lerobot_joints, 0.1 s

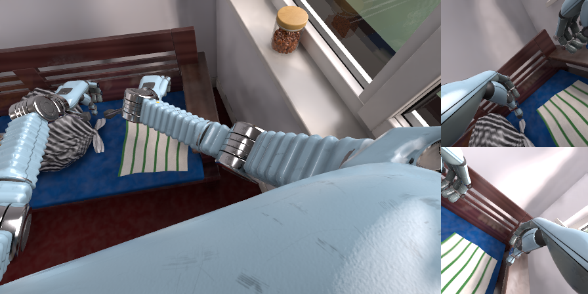R joints 39 -6 -34 54 -27 -62 71, 609 35 786, 0 0 -100, 96 -26 0, 37, tips 16 62 127, 25 116 127, 6 116 127, -11 117 122, -27 120 106. L joints 33 27 -16 55 46 -34 -17, 658 234 785, -1 0 -100, -96 26 1, 36, tips 16 -63 127, 25 -116 127, 6 -115 127, -11 -117 122, -28 -120 106. Torso joints 463. Head -19 64. Camera 88 -20 1399, 41 -14 -90, -33 -95 0
{"right_j1.pos": 39.1, "right_j2.pos": -5.6, "right_j3.pos": -34.3, "right_j4.pos": 54.1, "right_j5.pos": -27.2, "right_j6.pos": -62.1, "right_j7.pos": 70.6, "right_grip.pos": 34, "right_thumb_x.pos": 16.1, "right_thumb_y.pos": 62.5, "right_thumb_z.pos": 127.0, "right_index_x.pos": 24.8, "right_index_y.pos": 115.6, "right_index_z.pos": 127.1, "right_middle_x.pos": 6.4, "right_middle_y.pos": 116.0, "right_middle_z.pos": 127.0, "right_ring_x.pos": -11.3, "right_ring_y.pos": 116.7, "right_ring_z.pos": 122.4, "right_little_x.pos": -27.4, "right_little_y.pos": 119.7, "right_little_z.pos": 106.2, "left_j1.pos": 33.4, "left_j2.pos": 26.6, "left_j3.pos": -16.2, "left_j4.pos": 54.7, "left_j5.pos": 45.9, "left_j6.pos": -34.3, "left_j7.pos": -16.5, "left_grip.pos": 33, "left_thumb_x.pos": 16.1, "left_thumb_y.pos": -63.0, "left_thumb_z.pos": 126.9, "left_index_x.pos": 24.6, "left_index_y.pos": -115.6, "left_index_z.pos": 127.1, "left_middle_x.pos": 6.3, "left_middle_y.pos": -115.4, "left_middle_z.pos": 126.9, "left_ring_x.pos": -11.2, "left_ring_y.pos": -116.7, "left_ring_z.pos": 122.4, "left_little_x.pos": -27.7, "left_little_y.pos": -119.6, "left_little_z.pos": 106.4, "t1.pos": 462.7, "pan.pos": -19.0, "tilt.pos": 64.1}

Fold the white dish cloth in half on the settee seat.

{"right_j1.pos": 38.6, "right_j2.pos": -5.4, "right_j3.pos": -33.8, "right_j4.pos": 56.6, "right_j5.pos": -27.7, "right_j6.pos": -63.2, "right_j7.pos": 69.4, "right_grip.pos": 34, "right_thumb_x.pos": 16.1, "right_thumb_y.pos": 62.5, "right_thumb_z.pos": 126.6, "right_index_x.pos": 24.8, "right_index_y.pos": 115.5, "right_index_z.pos": 126.8, "right_middle_x.pos": 6.4, "right_middle_y.pos": 116.0, "right_middle_z.pos": 126.7, "right_ring_x.pos": -11.3, "right_ring_y.pos": 116.5, "right_ring_z.pos": 122.4, "right_little_x.pos": -27.3, "right_little_y.pos": 119.5, "right_little_z.pos": 106.2, "left_j1.pos": 33.2, "left_j2.pos": 27.2, "left_j3.pos": -16.0, "left_j4.pos": 56.9, "left_j5.pos": 44.9, "left_j6.pos": -35.3, "left_j7.pos": -15.0, "left_grip.pos": 33, "left_thumb_x.pos": 16.1, "left_thumb_y.pos": -61.9, "left_thumb_z.pos": 126.7, "left_index_x.pos": 24.8, "left_index_y.pos": -116.3, "left_index_z.pos": 126.8, "left_middle_x.pos": 6.3, "left_middle_y.pos": -116.1, "left_middle_z.pos": 126.7, "left_ring_x.pos": -11.3, "left_ring_y.pos": -116.5, "left_ring_z.pos": 122.4, "left_little_x.pos": -27.7, "left_little_y.pos": -119.5, "left_little_z.pos": 106.4, "t1.pos": 438.8, "pan.pos": -19.0, "tilt.pos": 64.1}
